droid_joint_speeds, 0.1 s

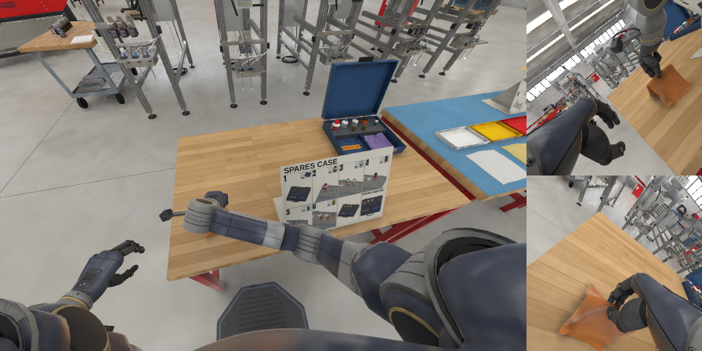R joints -23 35 -48 83 -9 -95 69, 420 123 95, -1 0 -100, 100 -5 -1, 0, tips 16 42 122, 23 57 124, 6 55 124, -10 43 56, -22 42 51. L joints 44 -19 34 122 73 -93 -74, 278 339 138, 41 -9 -91, -88 20 -42, 31, tips 15 -24 124, 23 -69 125, 7 -70 125, -10 -40 66, -21 -39 59. Torso joints 635. Base. Head -8 52. Camera 107 -9 689, 61 -9 -79, -14 -99 0

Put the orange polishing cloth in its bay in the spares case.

[-0.07, 0.12, 0.06, 0.06, 0.05, -0.16, -0.03, 1.00, 0.000, 0.000, 0.000, 0.000, 0.000, 0.000, 0.000, 0.000, 0.000, 0.000, 0.000, 0.000, 0.000, 0.000, 0.000, 0.00, 0.00, 0.00, 0.00, 0.00, 0.00, 0.00, 0.68, 0.000, 0.000, 0.000, 0.000, 0.000, 0.000, 0.000, 0.000, 0.000, 0.000, 0.000, 0.000, 0.000, 0.000, 0.000, 0.000, 0.000, 0.000, 0.00, 0.00, 0.00]
